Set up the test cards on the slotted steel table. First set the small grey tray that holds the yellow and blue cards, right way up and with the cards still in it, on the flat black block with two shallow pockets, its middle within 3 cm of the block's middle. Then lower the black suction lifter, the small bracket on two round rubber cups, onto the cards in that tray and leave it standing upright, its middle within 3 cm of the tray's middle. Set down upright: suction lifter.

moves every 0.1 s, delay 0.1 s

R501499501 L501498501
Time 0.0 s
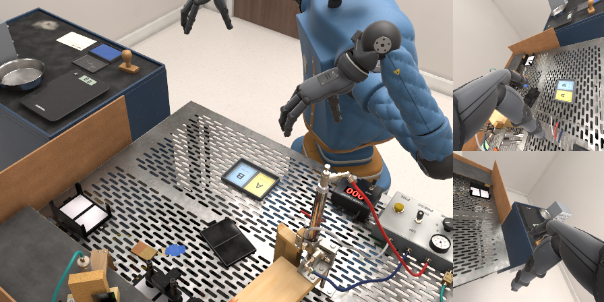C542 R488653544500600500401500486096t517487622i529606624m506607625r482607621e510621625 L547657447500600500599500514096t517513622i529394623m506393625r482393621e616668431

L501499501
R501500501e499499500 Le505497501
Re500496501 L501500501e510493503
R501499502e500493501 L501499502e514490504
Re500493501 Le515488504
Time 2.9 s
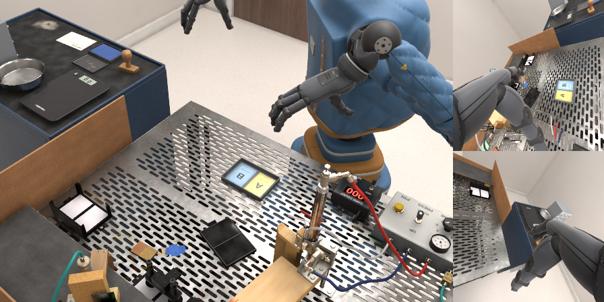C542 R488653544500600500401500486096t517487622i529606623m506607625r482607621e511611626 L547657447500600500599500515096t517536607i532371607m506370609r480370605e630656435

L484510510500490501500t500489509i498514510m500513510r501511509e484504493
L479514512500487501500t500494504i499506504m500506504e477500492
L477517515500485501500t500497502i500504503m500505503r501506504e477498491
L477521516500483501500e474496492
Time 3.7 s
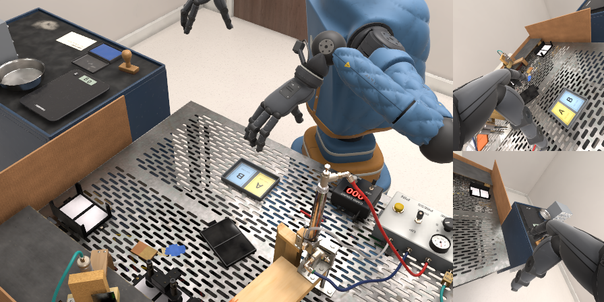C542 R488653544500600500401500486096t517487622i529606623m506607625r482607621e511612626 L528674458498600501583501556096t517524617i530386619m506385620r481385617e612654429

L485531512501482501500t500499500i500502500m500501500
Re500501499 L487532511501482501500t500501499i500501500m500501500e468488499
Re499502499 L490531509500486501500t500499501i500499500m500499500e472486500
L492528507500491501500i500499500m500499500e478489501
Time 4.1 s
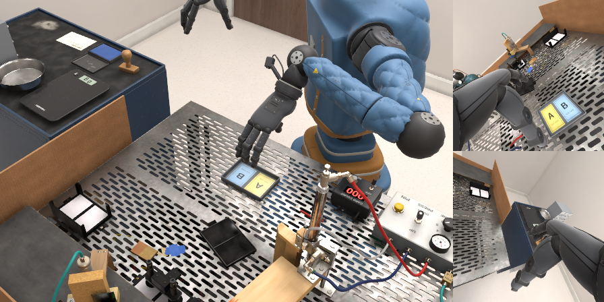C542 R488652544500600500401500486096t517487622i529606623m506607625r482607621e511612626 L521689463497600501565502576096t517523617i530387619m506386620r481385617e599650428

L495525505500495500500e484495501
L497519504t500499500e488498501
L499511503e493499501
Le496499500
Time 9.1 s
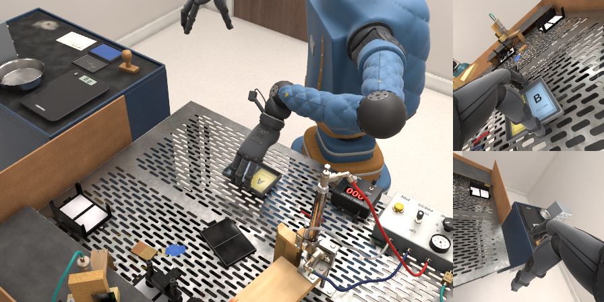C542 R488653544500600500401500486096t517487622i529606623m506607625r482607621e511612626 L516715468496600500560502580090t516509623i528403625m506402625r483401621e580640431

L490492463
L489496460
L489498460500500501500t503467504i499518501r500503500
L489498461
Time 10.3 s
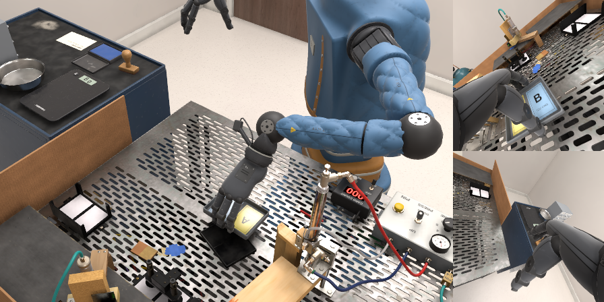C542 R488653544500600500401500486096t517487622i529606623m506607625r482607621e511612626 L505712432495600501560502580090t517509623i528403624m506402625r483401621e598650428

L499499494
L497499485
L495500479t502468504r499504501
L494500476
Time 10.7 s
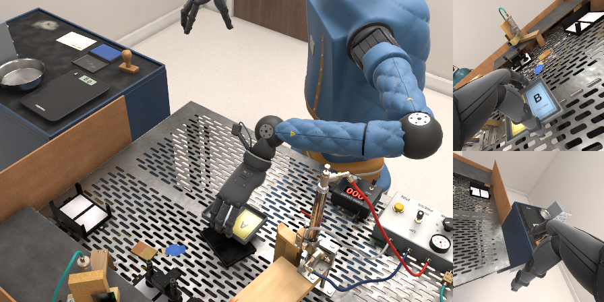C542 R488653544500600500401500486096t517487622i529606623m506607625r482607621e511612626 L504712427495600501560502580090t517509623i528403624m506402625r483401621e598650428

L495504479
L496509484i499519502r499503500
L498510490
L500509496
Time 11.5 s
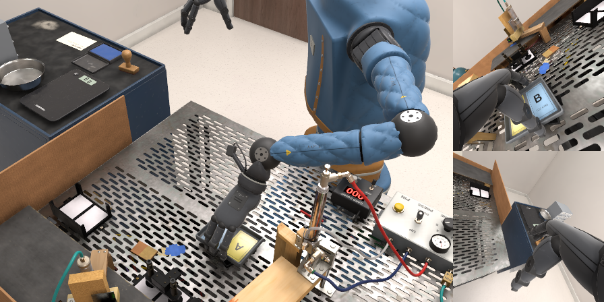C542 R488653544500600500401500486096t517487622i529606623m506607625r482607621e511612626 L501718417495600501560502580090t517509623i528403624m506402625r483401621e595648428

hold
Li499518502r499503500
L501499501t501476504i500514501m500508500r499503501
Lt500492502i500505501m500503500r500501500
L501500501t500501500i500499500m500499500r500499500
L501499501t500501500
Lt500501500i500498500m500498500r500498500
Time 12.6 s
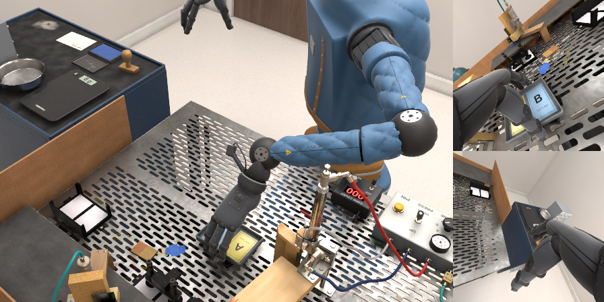C542 R488653544500600500401500486096t517487622i529606623m506607625r482607621e511612626 L501718417495600501560502580096t517515621i529398624m506396625r482395621e595648428

L499470500t500502499
L496463497
L489461489500501499500m500499500e490488500
L480462480500502498500e479480503
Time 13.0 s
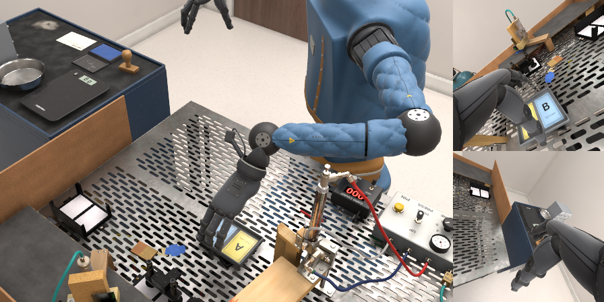C542 R488653544500600500401500486096t517487622i529606623m506607625r482607621e511612626 L500705416494600501560502580096t517519620i530389620m506388622r481388618e596648428

L473472473499502498500t500500499
L469481468499502498500t500499500
L470488468499502498500
L472491471499502499500
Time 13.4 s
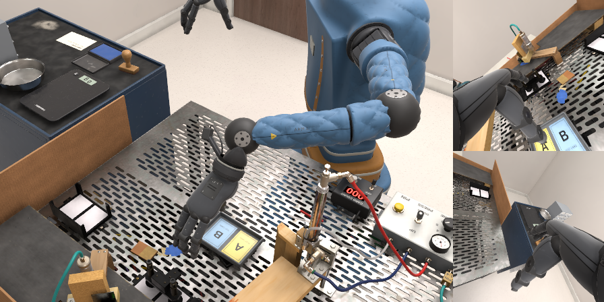C542 R488653544500600500401500486096t517487622i529606623m506607625r482607621e511612626 L487694403499600501563500578096t517518619i530389620m506388622r481388618e584638430

L478493478
L485494484498501500500
L492496491
hold
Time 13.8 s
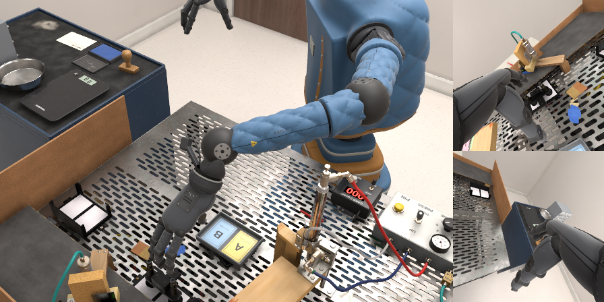C542 R488653544500600500401500486096t517487622i529606623m506607625r482607621e511612626 L478692393500600500564500577096t517518619i530389620m506388622r481388618e570634435

hold
L502498501
hold
L501498501
L500499500t500498501i500502501m500503501r500502501
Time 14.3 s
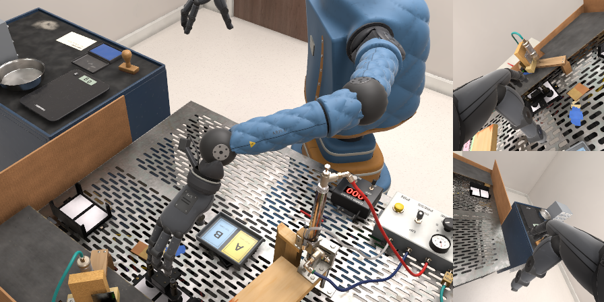C542 R488653544500600500401500486096t517487622i529606623m506607625r482607621e511612626 L478692393500600500564500577096t517518619i530389620m506388622r481388618e569634436

L495502495t500493504i499508504m500508503r501508503
L489506488t500489504i499511504m500512502r501511503
L486509485500499500500t500489503i499511503m500510502r501510502
L487512485t500490501i499508501m500510500r501510501
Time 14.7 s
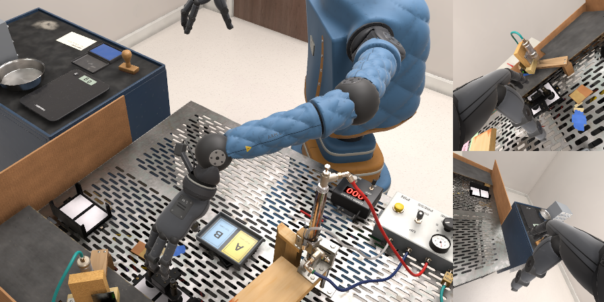C542 R488653544500600500401500486096t517487622i529606623m506607625r482607621e511612626 L475694390500600500564500577096t517512622i529395624m506395624r482395620e564636437

L491514489t499496500i499509500m500512500r501512500
L494516493t499500500i499512500m500512500r501512500
L497516496t500498500i499512500m500513500r501511500
L499514499t500491500i499512500m500512500r501512500e484507510
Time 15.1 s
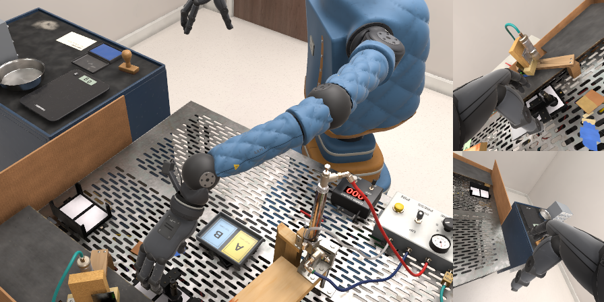C542 R488653543500600500401500486096t517487622i529606623m506607625r482607621e511612626 L470701384500600500564500577078t517504623i528409625m506410624r483409621e553643442

L500512501t500487500i499510500m500506500r501511500e486503510
L501508501t500488500i500505500m500505500r500505500e490504507
L503508502t500488500i500504500m500503500r500503500e493504505
L502505502t500497500i500503500m500502500e493504505
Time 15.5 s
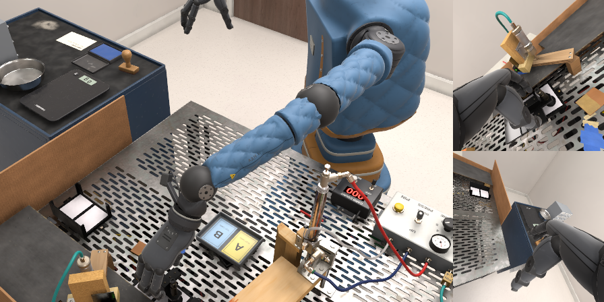C542 R488653544500600500401500486096t517487622i529606623m506607625r482607621e511612626 L469708383500600500564500577055t517492624i526421625m506420624r485422621e549645445

L502502502t500489499i499509499m500505499e494504505
Lt500497500i500501500m500501500e495504503
Lt500493500i500502500m500502500
Lt500501501i500496501m500498501
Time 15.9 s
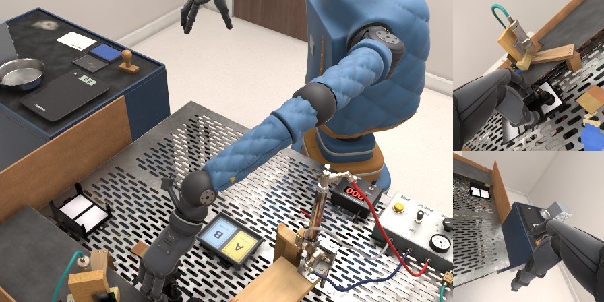C542 R488653544500600500401500486096t517487622i529606623m506607625r482607621e511611626 L469710383500600500563500577040t517482623i526428624m506425624r485423621e547645446

L502498503t500501500i500497500
hold
hold
hold
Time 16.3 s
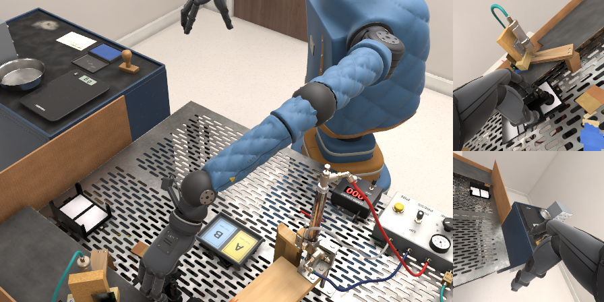C542 R488653544500600500401500486096t517487622i529606623m506607625r482607621e511612626 L469710383500600500564500577043t517483623i526423625m506423625r485423621e547645446

hold
hold
L503497503
hold
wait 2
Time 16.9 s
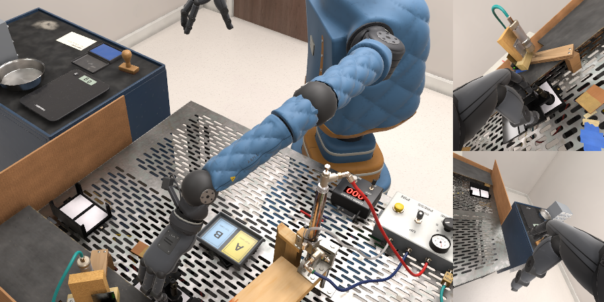C542 R488653544500600500401500486096t517487622i529606623m506607625r482607621e511612626 L469710383500600500564500577044t517483623i526423625m506423625r485423621e548644446

Lt500495500i500505500m500505500r500505500
L502498503
Lt500495500m500505500r500505500
Lt500496500i500505500m500505500r500505500
Lt500496500m500505500r500505500
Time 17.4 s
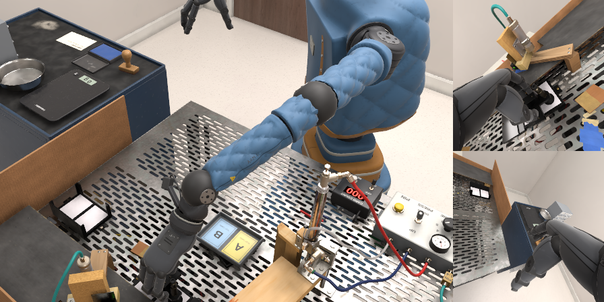C542 R488653544500600500401500486096t517487622i529606623m506607625r482607621e511612626 L469710383500600500564500577034t517478623i526428625m506428625r485428621e548644446

Li500505500m500505500r500505500
Lt500496500i500505500m500506500r500505500
Lt500496500i500505500m500506500r500505500
Lt500496500i500505500m500506500r500505500
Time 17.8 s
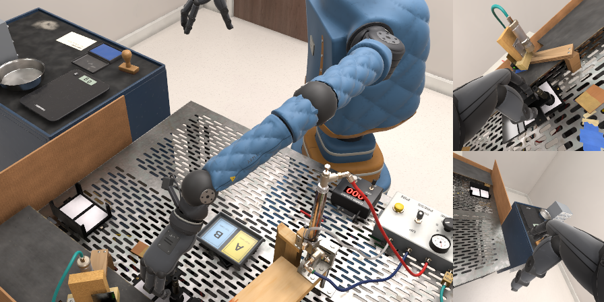C542 R488653544500600500401500486096t517487622i529606623m506607625r482607621e511612626 L469710383500600500564500577023t517474624i525434625m506435625r486434621e548644446

Lt500496500i500505500m500506500r500505500
Lt500496500i500505500m500506500r500505500
Lt500501500i500505500m500501500r500506500
Lt501491497i500504498m500503498r500505500
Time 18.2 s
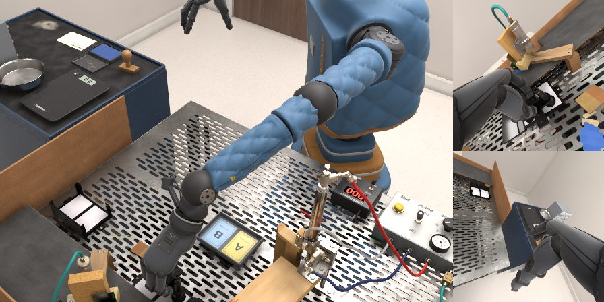C542 R488653544500600500401500486096t517487622i529606623m506607625r482607621e511612626 L469710383500600500564500577016t517472624i525439625m506440626r486440621e548644446

Lt502481494i499509497m500505497
Lt503473490i499512495m500508496
Lt503475491
L502494502i499514495m500510496r500501500
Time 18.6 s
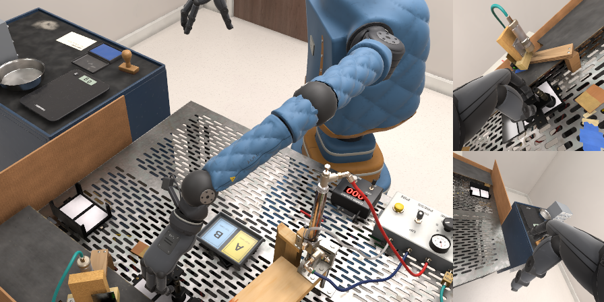C542 R488653544500600500401500486096t517487622i529606623m506607625r482607621e511612626 L469710383500600500564500577013t517469623i525439625m506439625r487445621e548644446

L502488502
L505480505
L510475510
L516477516
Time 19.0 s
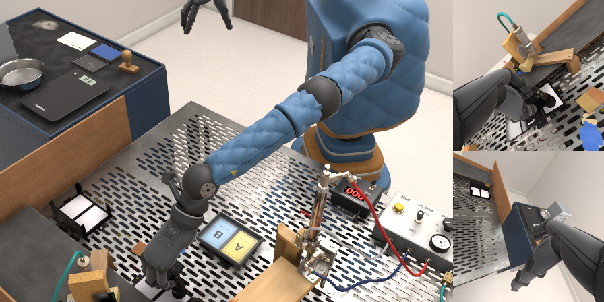C542 R488653543500600500401500486096t517487622i529606623m506607625r482607621e511612626 L470705384500600500564500577013t516469623i525439625m506439625r487445621e549640445

L522487522500499500500
L526495525
L530498529500499500500e518465505
L534499533500498499500e520466507
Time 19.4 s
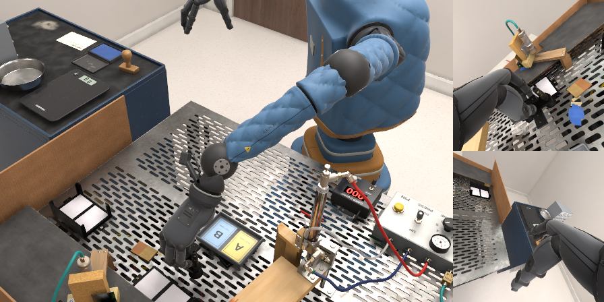C542 R488653544500600500401500486096t517487622i529606623m506607625r482607621e511612626 L480701393499600499563501578013t516469623i525439625m506439625r487445621e560624443

L536499534501498499500e524475502
L534500532501498500500e528484497
L527501526e525494493
L520500521e518499494
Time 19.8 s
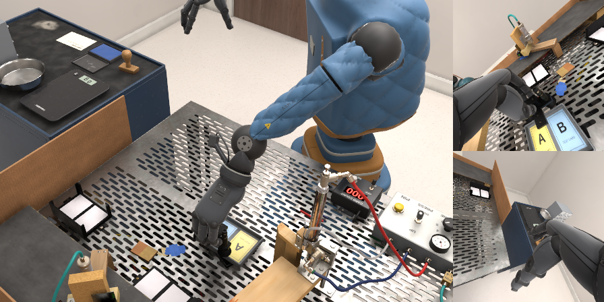C542 R488653544500600500401500486096t517487622i529606623m506607625r482607621e511612626 L494701407499600500560501580013t516469623i525439625m506439625r487445621e572610445

L514499515
L508499509
L504498505
hold
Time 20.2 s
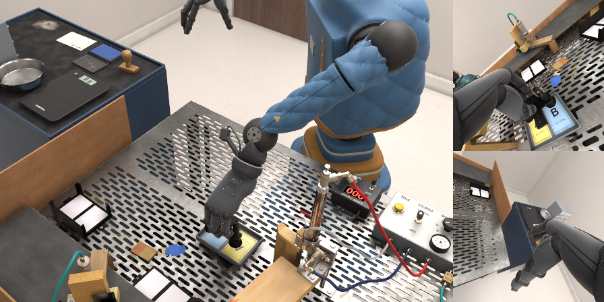C542 R488653544500600500401500486096t517487622i529606623m506607625r482607621e511612626 L499702412499600500560501580013t516469623i525439625m506439625r487445621e579609444

hold
L501498501
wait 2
L500499500
hold
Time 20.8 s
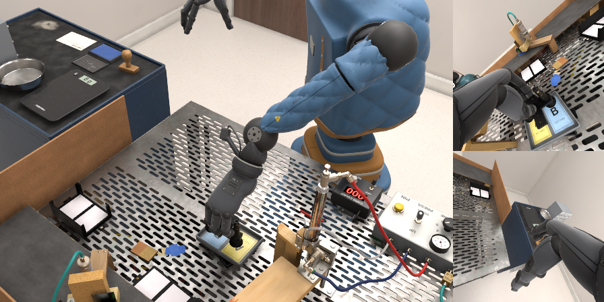C542 R488653544500600500401500486096t517487622i529606623m506607625r482607621e511612626 L499702412499600500560500580013t516469623i525439625m506439625r487445621e579609444

L501498501
hold
hold
L505501504
L508505508
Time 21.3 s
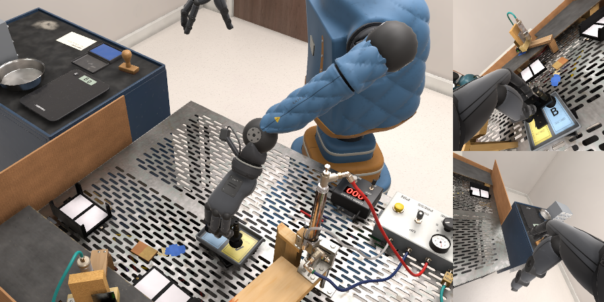C542 R488653544500600500401500486096t517487622i529606623m506607625r482607621e511612626 L499702412499600500560500580013t516469623i525439625m506439625r487445621e579609444

L507509507
L504511505
L503512503
L502509502
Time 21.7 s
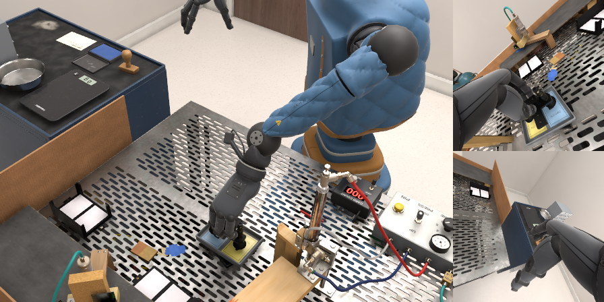C542 R488653544500600500401500486096t517487622i529606623m506607625r482607621e511612626 L502707415500600500560500580013t516469623i525439625m506439625r487445621e579610443

L501504501
L501501501t504477492i499515494m500511495
hold
hold
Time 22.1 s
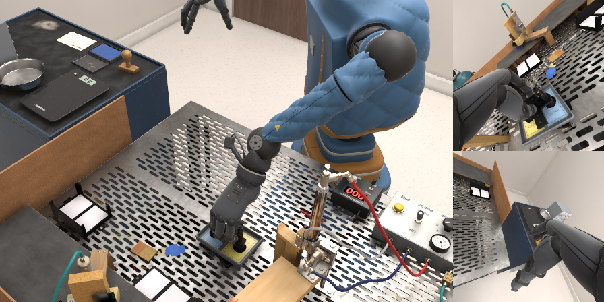C542 R488653544500600500401500486096t517487622i529606623m506607625r482607621e511612626 L502710414499600500560500580013t517469623i525439625m506440625r487445621e579613441

L501498501
hold
Lt503482494i499511496m500508496
L501499501t501494499i500504499m500503499
Lt500501500i500499500m500499500r500499500
Lt500501500m500498500r500498500
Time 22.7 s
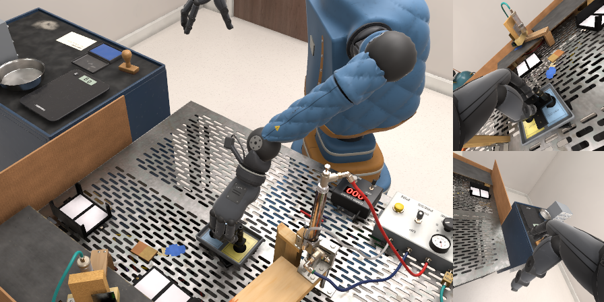C542 R488653544500600500401500486096t517487622i529606623m506607625r482607621e511612626 L502710414499600500560500580013t517470623i525439625m506440625r487445621e578613441

L501498501t500501500i500498500m500498500r500497500
Lt500502500i500498500m500498500r500497500
L501496501t500505500i501494500m500493500r499493500
L501490501t500511500i501489500m500488500r499485500e496493505
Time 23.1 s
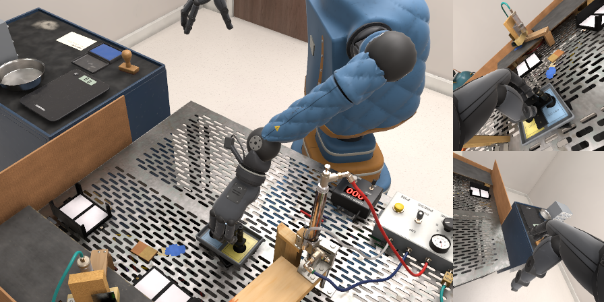C542 R488653544500600500401500486096t517487622i529606623m506607625r482607621e511612626 L502710414500600500560500580018t517472623i525437625m506437625r487443621e578613441

L501483502t500514500i501485500m500485500r498481500e498489507
L501474502t500514500i501485500m500486499r499486500
L502468501t500509500r499488500
L503461502t500504500m500495500e514488505
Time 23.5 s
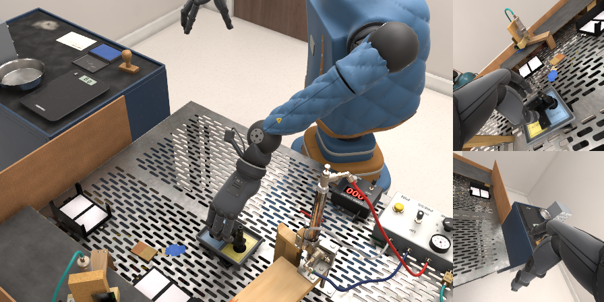C542 R488653544500600500401500486096t517487622i529606623m506607625r482607621e511612626 L502703415499600500560500580047t517485623i526422625m506422625r485424621e580608444

L505458506e520492502
L510461512e522490504
L515467518e523491504
L516475520e522497500
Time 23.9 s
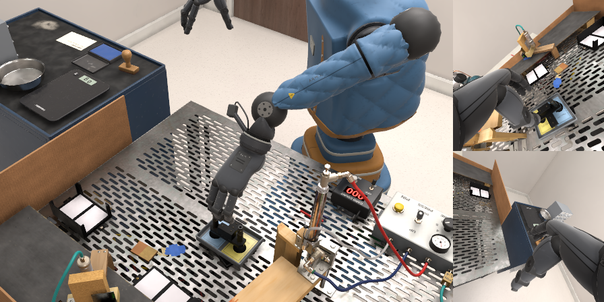C542 R488653544500600500401500486096t517487622i529606623m506607625r482607621e511612626 L504687417499600500560500580056t517489623i527417625m506417625r484418621e589602446

L515484518e517498501
L511491514e509497503
L508494509
L504496505
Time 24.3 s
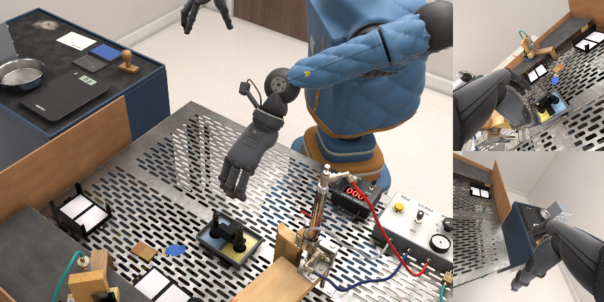C542 R488653544500600500401500486096t517487622i529606623m506607625r482607621e511612626 L510679424499600500560501580056t517489623i527417625m506417625r484417621e598600447

hold
hold
hold
hold
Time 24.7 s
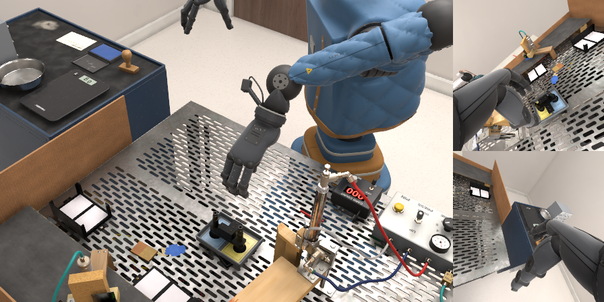C542 R488653544500600500401500486096t517487622i529606623m506607625r482607621e511612626 L510679425499600500560500580056t517489623i527417625m506417625r484417621e599600448

hold
hold
hold
hold
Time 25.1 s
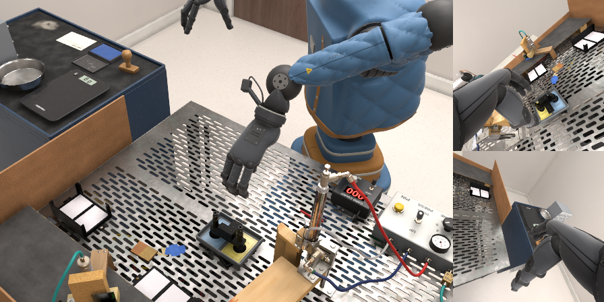C542 R488653544500600500401500486096t517487622i529606623m506607625r482607621e511612626 L510679425499600500560500580056t517489623i527417625m506417625r484417621e599600448

hold
hold
hold
hold
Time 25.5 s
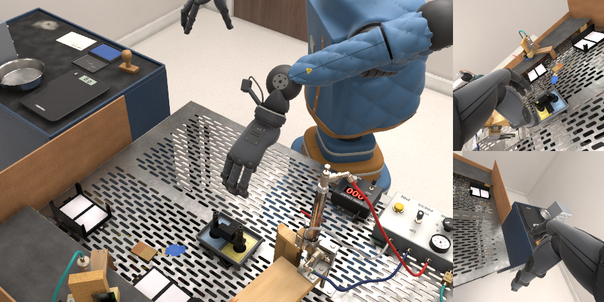C542 R488653544500600500401500486096t517487622i529606623m506607625r482607621e511612626 L510679425499600500560500580056t517489623i527417625m506417625r484417621e599600448

done
